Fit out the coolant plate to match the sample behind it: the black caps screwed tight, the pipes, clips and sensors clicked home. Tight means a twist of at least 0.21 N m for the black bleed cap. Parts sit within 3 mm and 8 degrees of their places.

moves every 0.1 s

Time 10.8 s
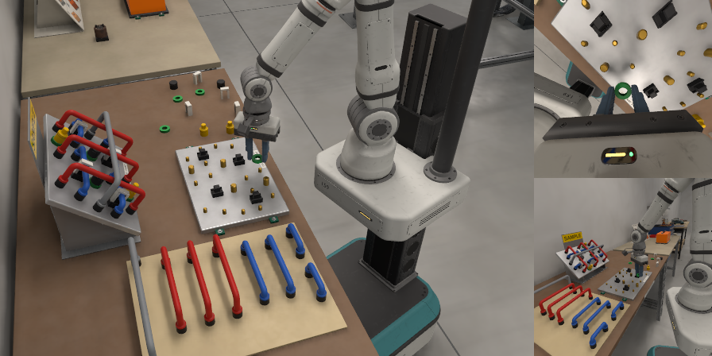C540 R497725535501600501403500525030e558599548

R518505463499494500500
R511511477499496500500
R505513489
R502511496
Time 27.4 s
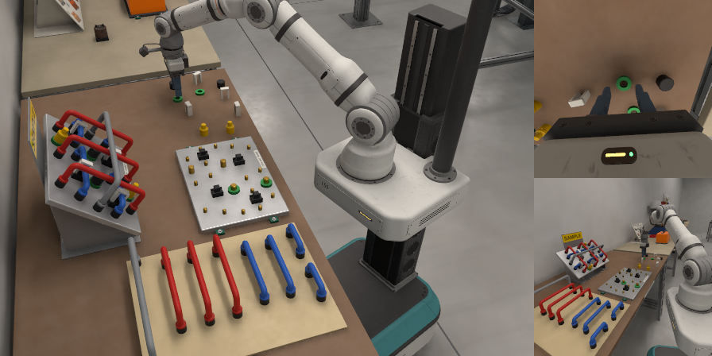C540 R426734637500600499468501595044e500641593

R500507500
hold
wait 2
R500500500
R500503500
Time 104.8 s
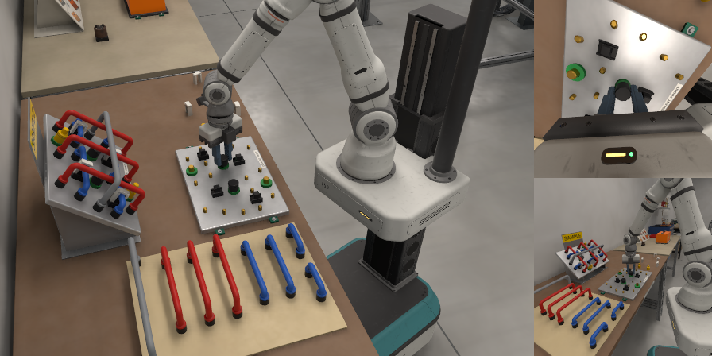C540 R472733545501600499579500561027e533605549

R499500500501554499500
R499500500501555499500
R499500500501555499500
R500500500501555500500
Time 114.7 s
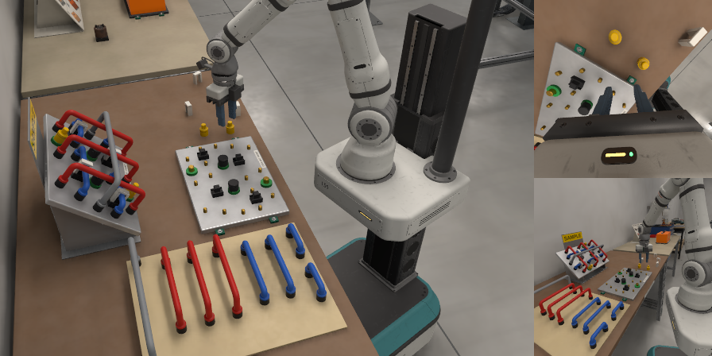C540 R473722580501600499555501583038e540603559

R502507547501486500500
R501511533501490500500
R501514517501495500500
R500514505
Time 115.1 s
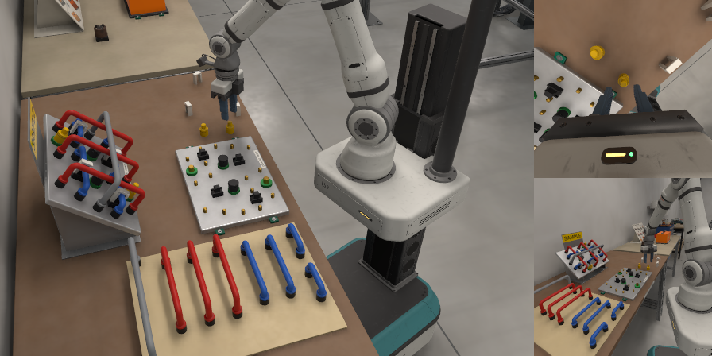C540 R473726592501600499545501589038e536605565

R500511501
R500507500
hold
hold
hold
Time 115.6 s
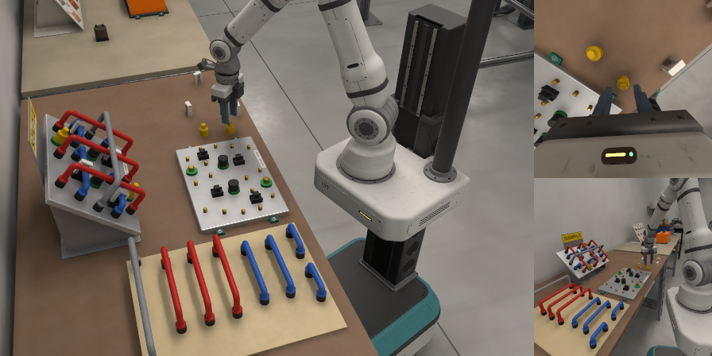C540 R473729592501600499545500589038e534606566

R500504500
R500510500500499500500
R500518500
R500522500
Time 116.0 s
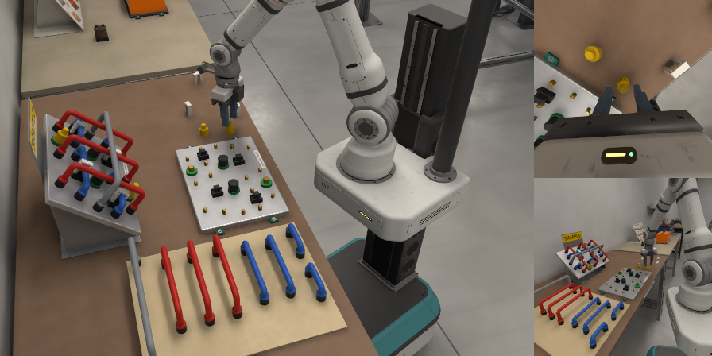C540 R473733592501600499544500590038e531607567

R500519500
R500513500
hold
hold
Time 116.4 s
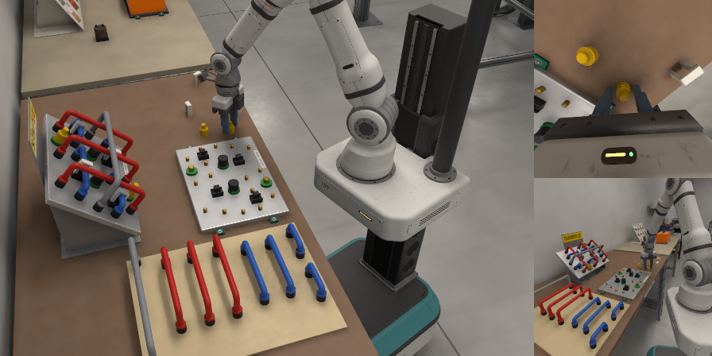C540 R473739592501600499544500590038e527609569

hold
R500500500500500500462
hold
hold
hold
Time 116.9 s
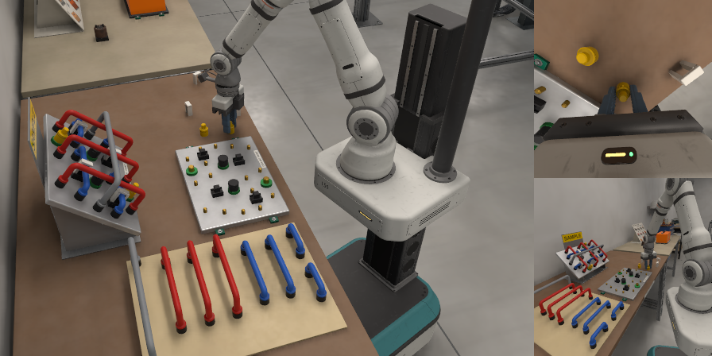C540 R473739592501600499544500590025e527609569

hold
hold
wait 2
R501492499
R503484495500499500500
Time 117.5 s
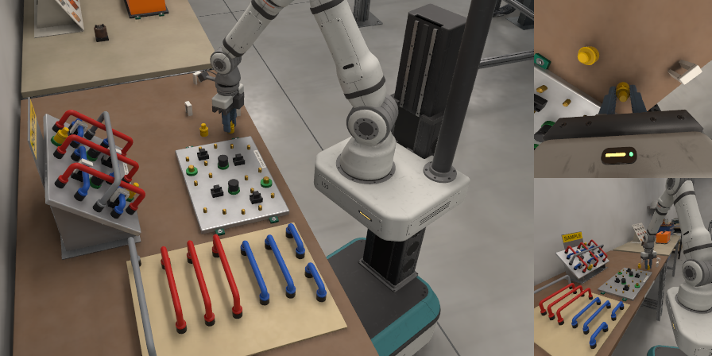C540 R473737592501600499544500590024e528609568

R509479480500493500500
R515480464500487500500
R520484452500484500500
R522488448499483500500
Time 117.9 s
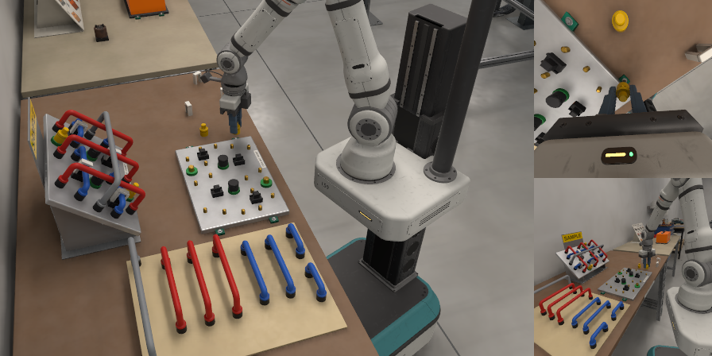C540 R480730577500600500528500596024e538604560

R523491447499482500500
R522491447499481500500
R522491446499481500500
R522491446499482499500
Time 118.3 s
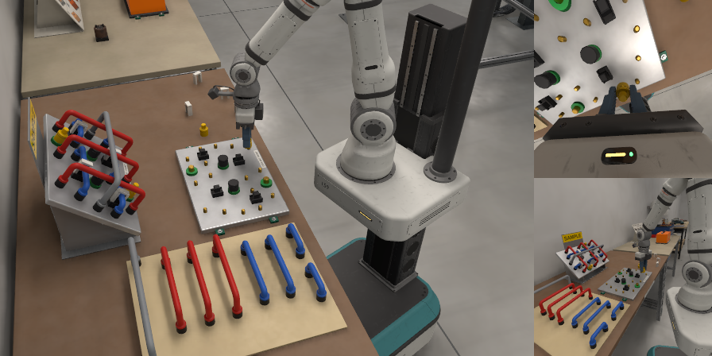C540 R489726555500600500501500600024e551600552

R523491446499482499500
R523492447499482500500
R522493448499482500500
R520495452499484500500
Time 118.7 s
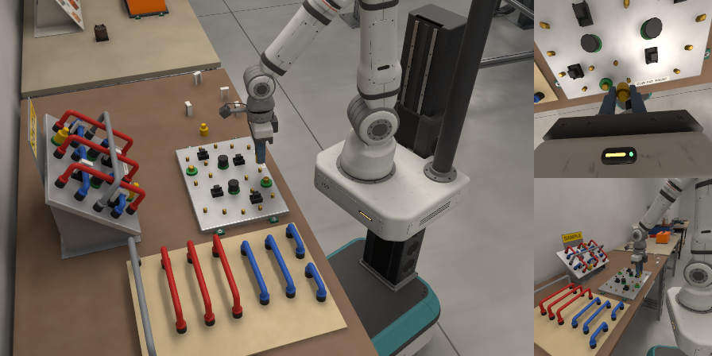C540 R499723534500600500476500597024e561598548

R514502466499489499500
R508509482499494499500
R502513493
R500511497500499500500
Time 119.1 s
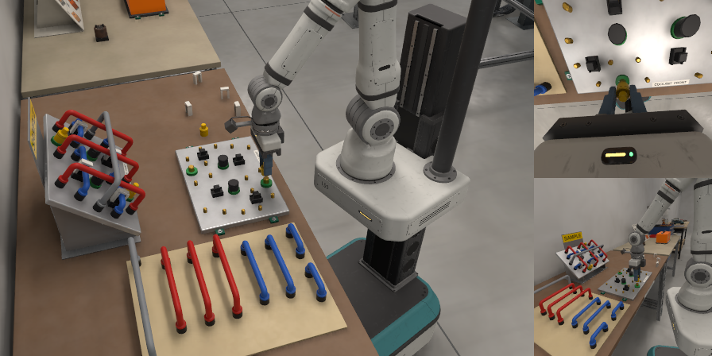C540 R502726527501600500469501595024e560598547

R500506499
R500502500
hold
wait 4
R500501500
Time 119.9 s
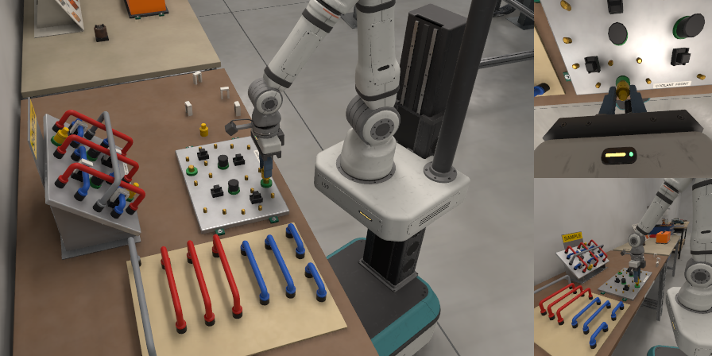C540 R502727527501600500468500595024e559599546

R499503500
R499507500
R499511500
R500513500
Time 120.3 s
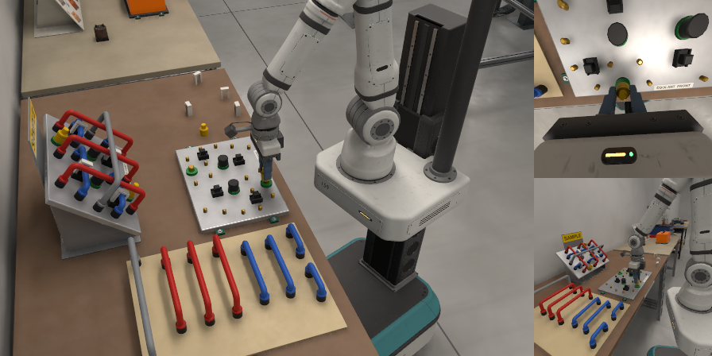C540 R502730527501600500468500595024e556599545

R500514500
R500512500
R500514500
R499513500
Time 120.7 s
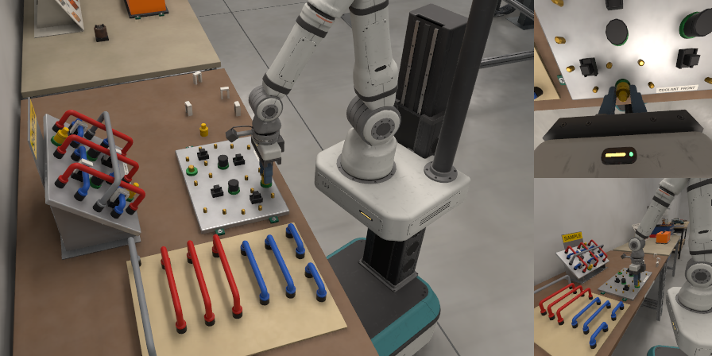C540 R502733527501600500468500595025e553599544

hold
hold
hold
R500502500
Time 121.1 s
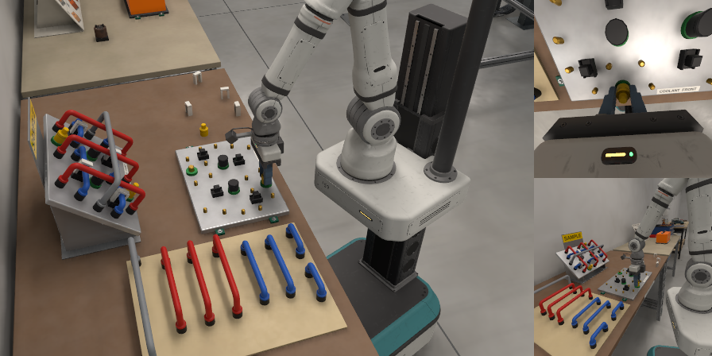C540 R502734527501600500468500595024e552600544

R500498500
R500496500
hold
hold
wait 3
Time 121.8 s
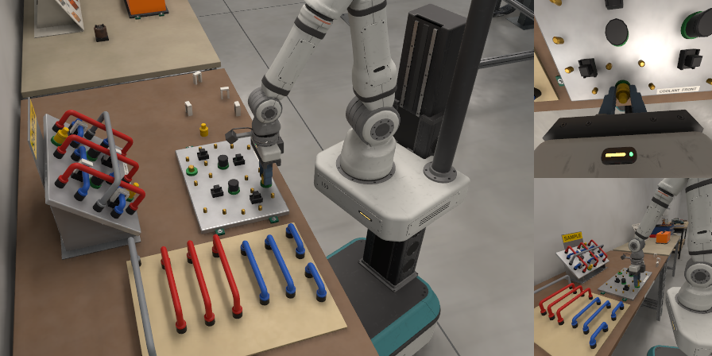C540 R502734527501600500468500595024e553600544

hold
R500498500500500500510
R500500500
hold
hold
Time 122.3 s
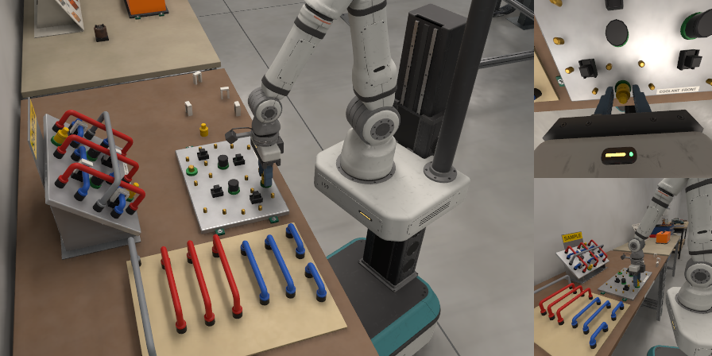C540 R502734527501600500468500595034e552600544

hold
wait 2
R500492500
R500482501
R499470501
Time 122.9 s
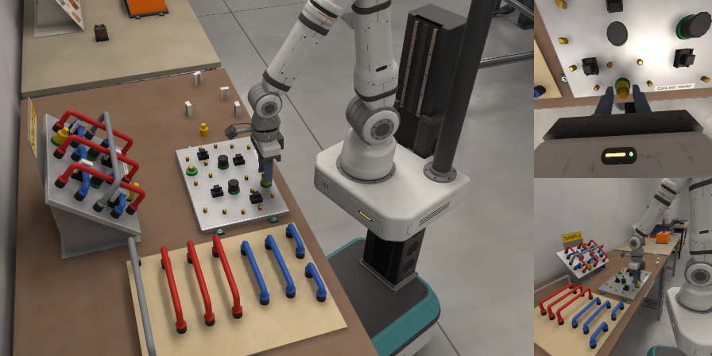C540 R502729527501600500468500595034e556599545

R497463504500499500500
R487468516500496500500
R477480530500493500500
R469493540500491499500
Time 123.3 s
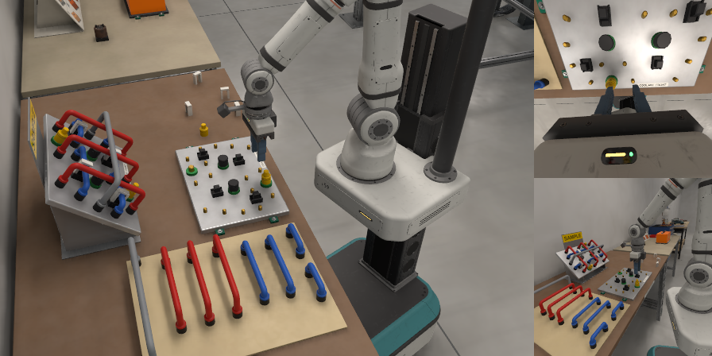C540 R495718535501600499462501593034e564598548

R467500543500490499504
R467504545500489500500
R466505545501489501500
R466506545501489501500
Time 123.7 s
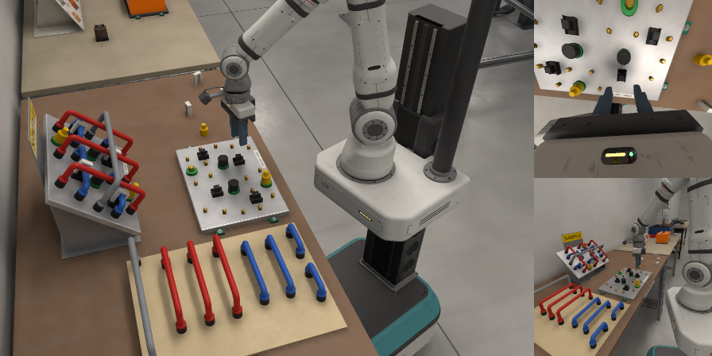C540 R481719553501600499449502586038e553599550

R466506545501489500500
R466506545501489500500
R466506545501489500500
R467506544500489500500
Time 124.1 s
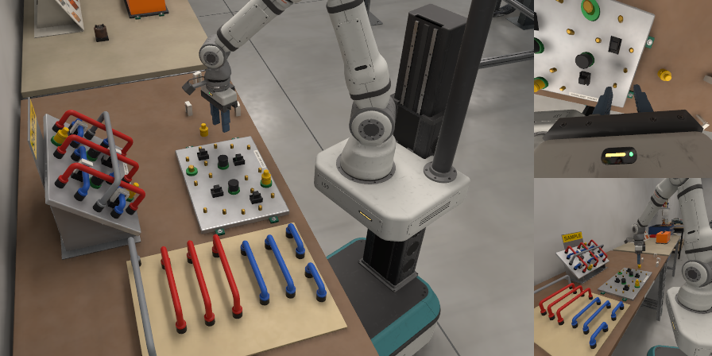C540 R467721571502600499436502577038e539603556

R467506544500490501500
R468507542501490501500
R471508538501491501500
R480512526501494500500
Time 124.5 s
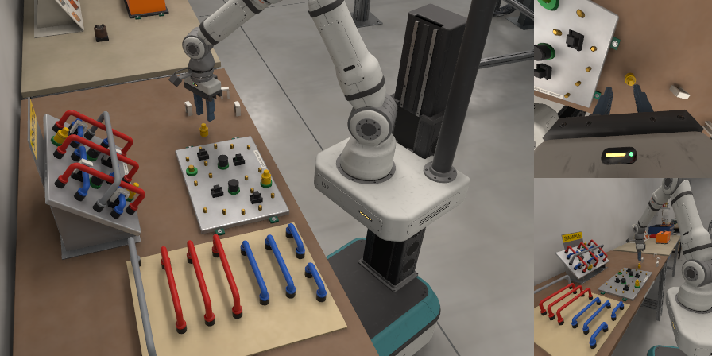C540 R455723587501600499426502568038e526609564

R490514513500497500500
R497514504
R499511501
R500507500
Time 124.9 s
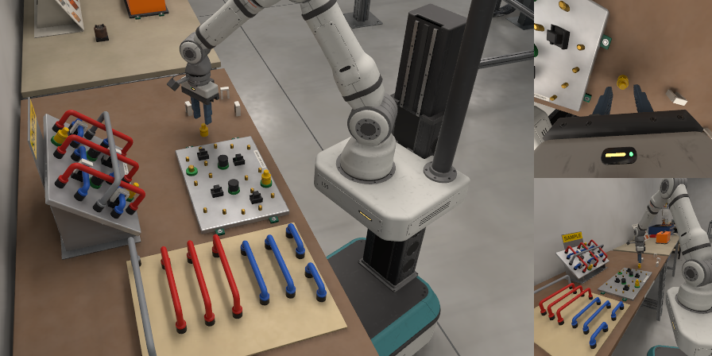C540 R453728589501600499425502566038e521612567

hold
hold
hold
R500504500
R500510499
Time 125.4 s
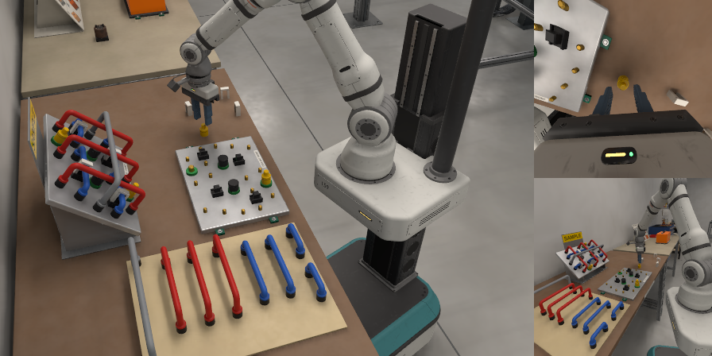C540 R453729588501600499425502566038e521613567

R500518499
R500521500
R500518500
R500513500
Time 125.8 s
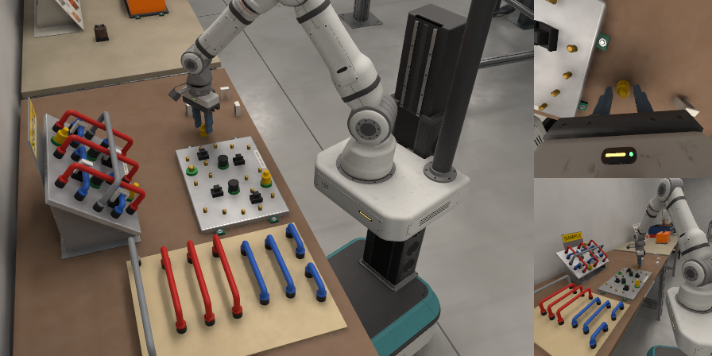C540 R453737588501600499425502566038e517615568

R500506500501499501500
hold
R500500500500500500500
R500500500500500500462
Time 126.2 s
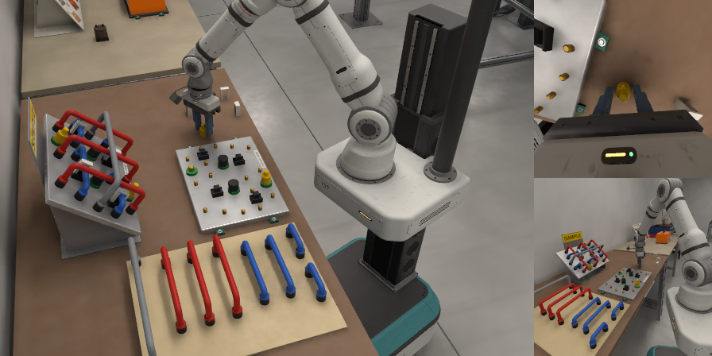C540 R453738588501600499425501566038e516616568

R500500500500500500500
hold
hold
hold
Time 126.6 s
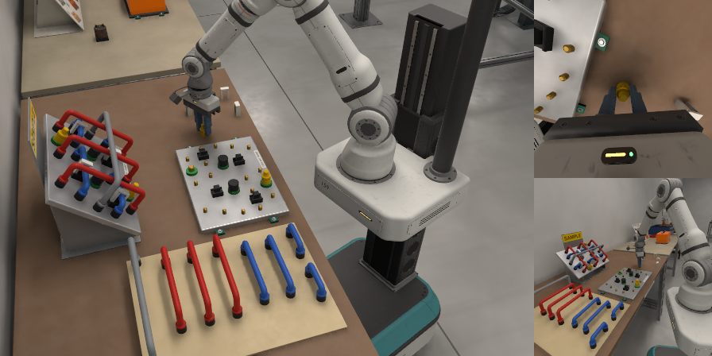C540 R453739588501600499425501566024e516616568

hold
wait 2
R500493500
R500485496500499500500
R499479483500495500500
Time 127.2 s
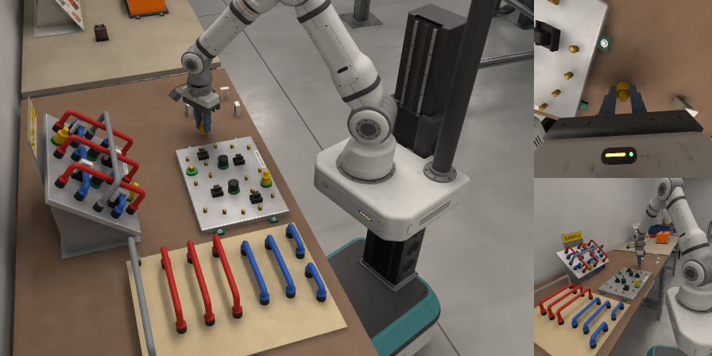C540 R453735587501600499424501565024e518615567

R497479467500491500500
R496482456500487500500
R496486450500485500500
R496488448499484500500
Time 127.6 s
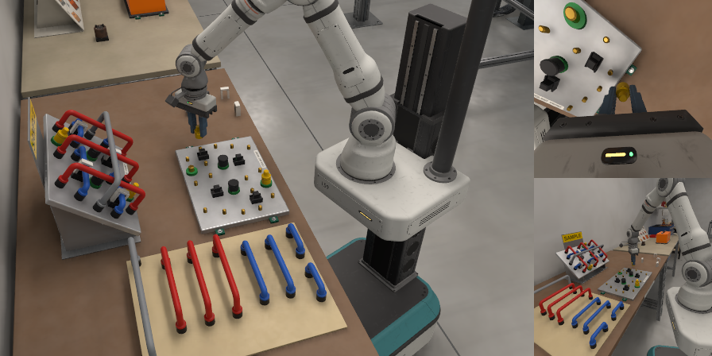C540 R452728569501600500413500550024e522611559

R496489448499485499500
R496489449499485499500
R496489449500485500500
R497491452500486500500
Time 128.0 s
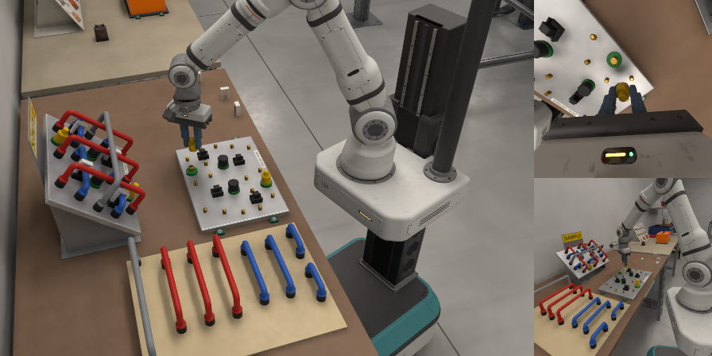C540 R451723548501600500405501530024e524609550

R497494458499487500500
R498502473499492500500
R499510487499496500500
R500513497
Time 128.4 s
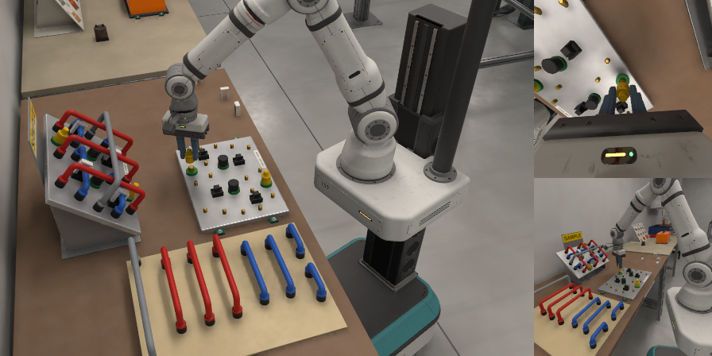C540 R450725538502600500402502520024e523610546

R500511500
hold
hold
R500500500
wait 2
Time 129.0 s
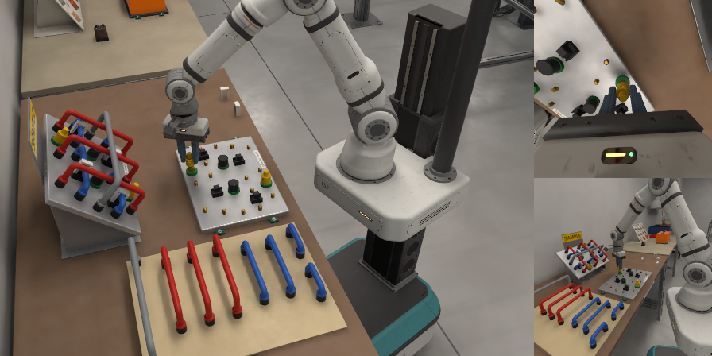C540 R450727538501600499402501520024e521611546

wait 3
R500506500
R501511500
R500515500
R500514500500500501500
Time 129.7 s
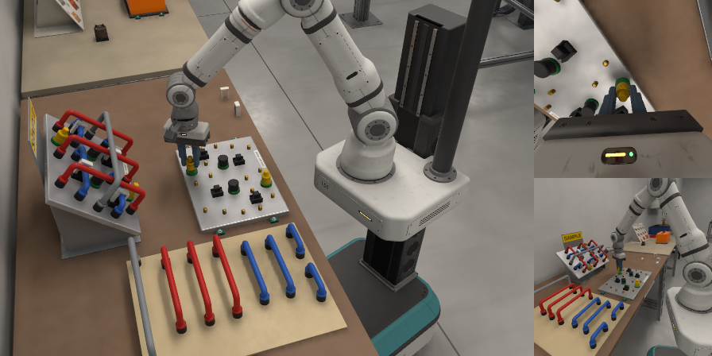C540 R451731538502600499402502520024e519612545

R500513500
R500512500
R500512500
hold
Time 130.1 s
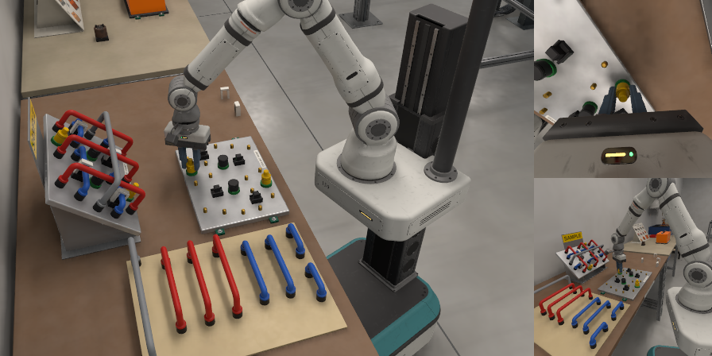C540 R451733538500600499402500520024e518612545

hold
hold
R500503500
R500497500
R500496500
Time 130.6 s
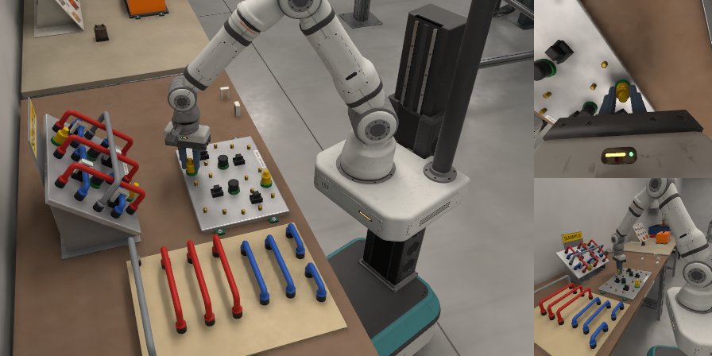C540 R451733538500600499402500520024e519612545

hold
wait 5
R500498500500500500510
R500499500
R500500500
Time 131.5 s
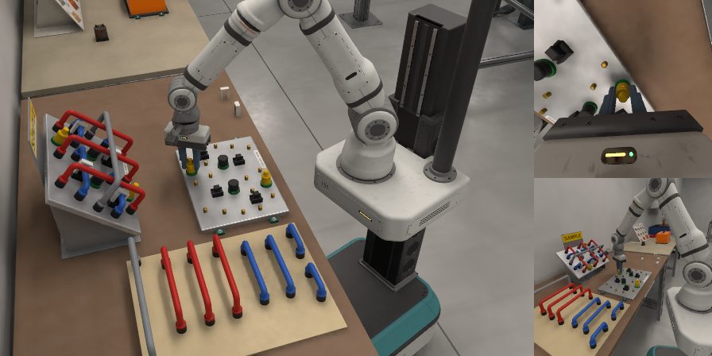C540 R450733538500600499402500520025e519612545

hold
hold
hold
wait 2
R500491500
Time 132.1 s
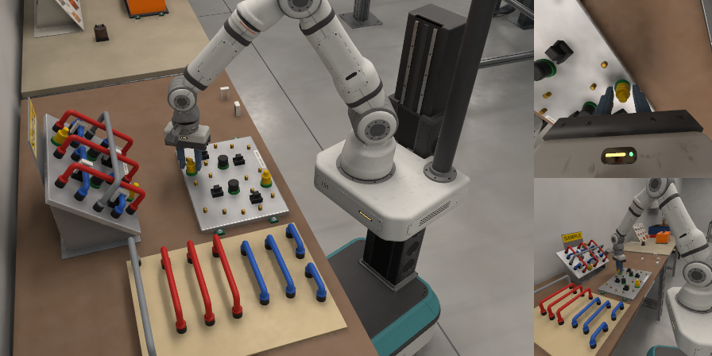C540 R450733538500600499402500520034e519612545

R501481500
R502468499
R505462496500499500500
R516467484500496500500
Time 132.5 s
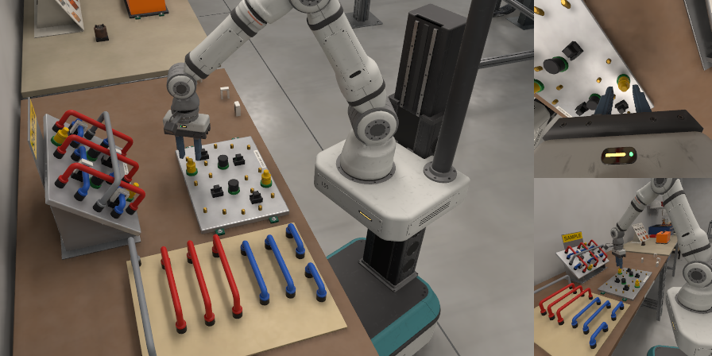C540 R451722537500600499402500519034e525609546

R530479472500493500500
R539491463500492500500
R541498461500491499493
R541501461500491499500
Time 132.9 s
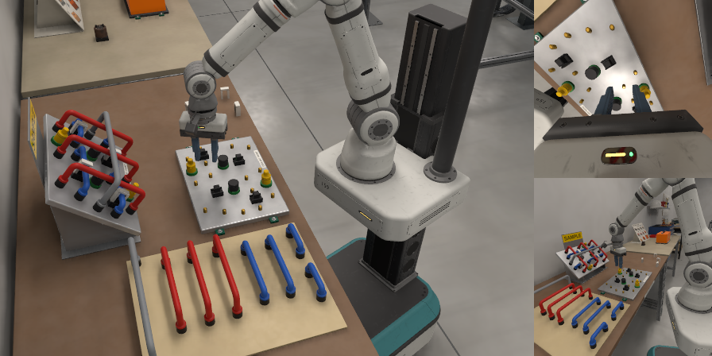C540 R466716524500600500400500509034e538603542

R541502461500491499500
R542503461500491500500
R542503460500491500500
R542503460499491499500
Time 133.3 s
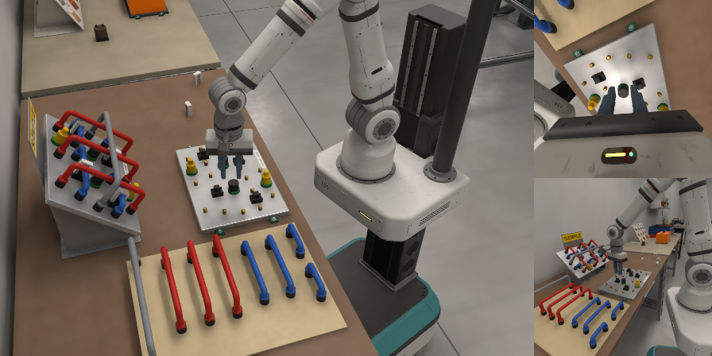C540 R483717509500600501400500496027e548601539

R542503460499490499500
R542503461499490499500
R542502460500491500500
R542502460500491500500
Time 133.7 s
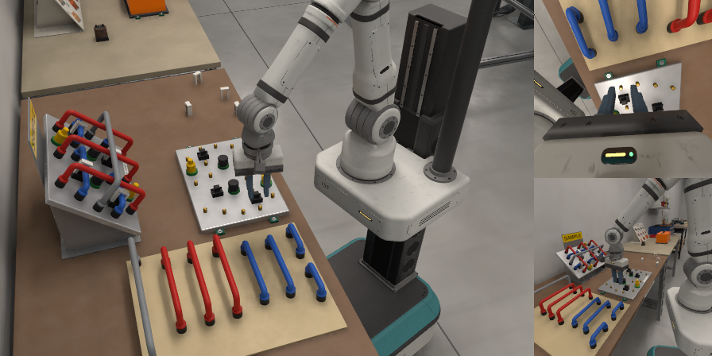C540 R500718493500600501402500482027e555600537

R542503460499491499500
R540504462499491499500
R537506465499492499500
R526510475500494499500
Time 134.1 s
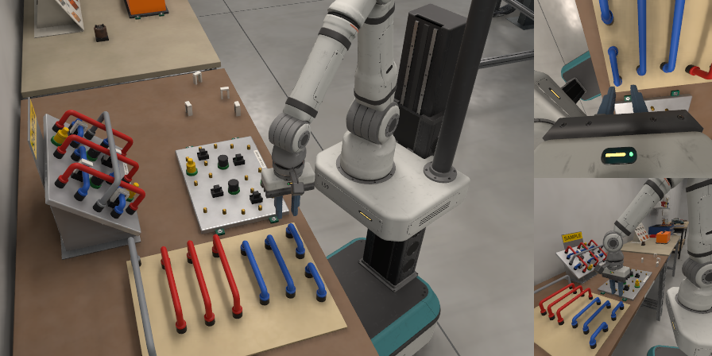C540 R517720478500600501404500470027e558600533

R514514486
R504514494
R501512498
R500506500
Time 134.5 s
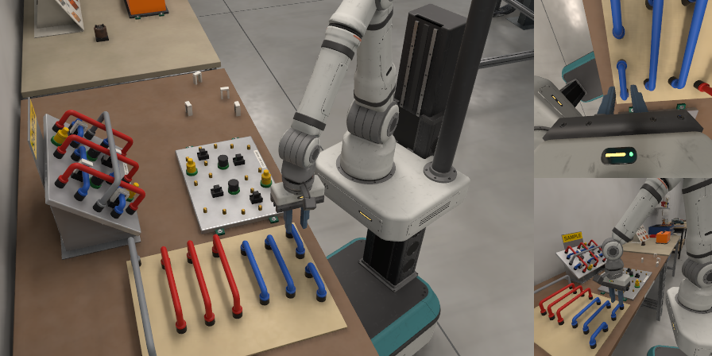C540 R520725475501600501405501468027e556601528

hold
hold
hold
R500507500
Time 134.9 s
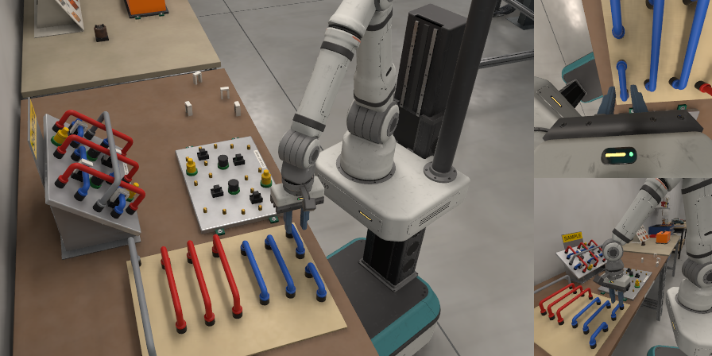C540 R520726475501600501405501468027e556601528

R500513500499500500500
R500515500
R500512501
R500507501
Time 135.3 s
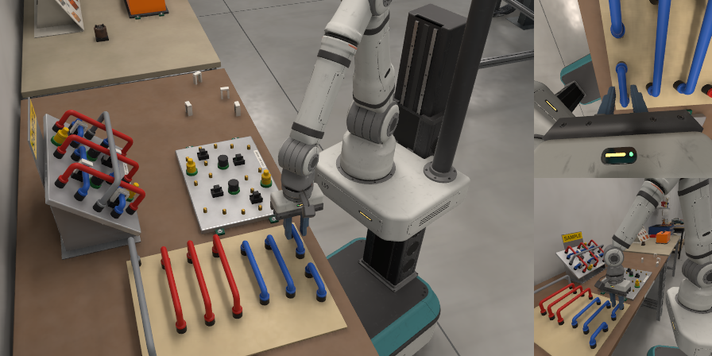C540 R520732475501600500405501468027e553602525

hold
hold
R500499500500500500473
hold
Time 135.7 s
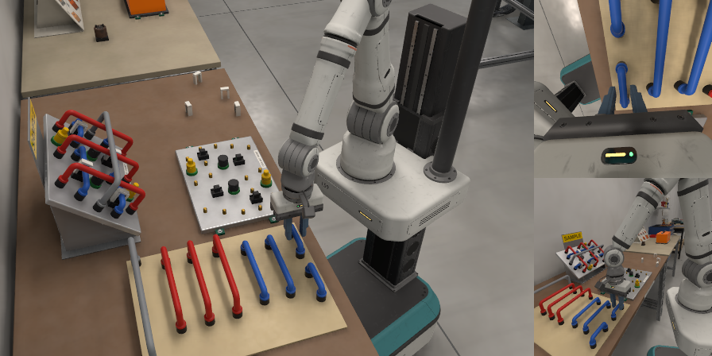C540 R520732475501600500405501468021e553603525

hold
hold
hold
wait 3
R500491500
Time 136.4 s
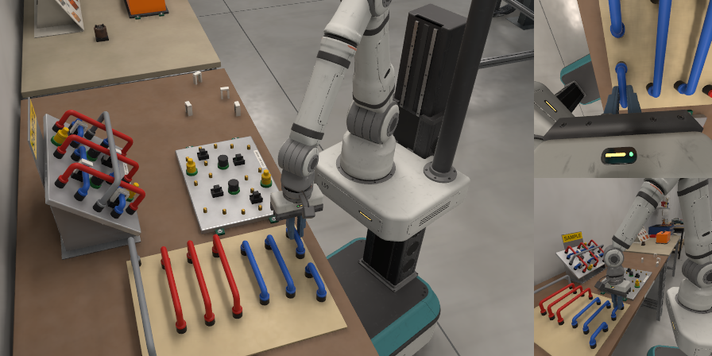C540 R520732475501600500405501468013e553603525

R498482502
R491475512
R481475524
R472481536
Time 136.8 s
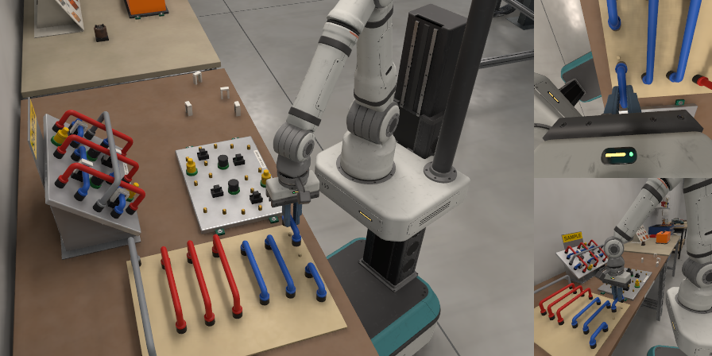C540 R517723479501600500405501468013e557600532

R468489543
R466495546
R465498546
R464499546
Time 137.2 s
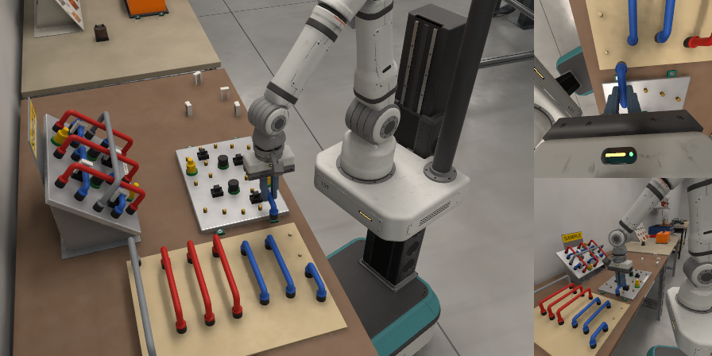C540 R503720497502600499405501468013e556599539

R464499546
R464499547
R465499547
R465499546
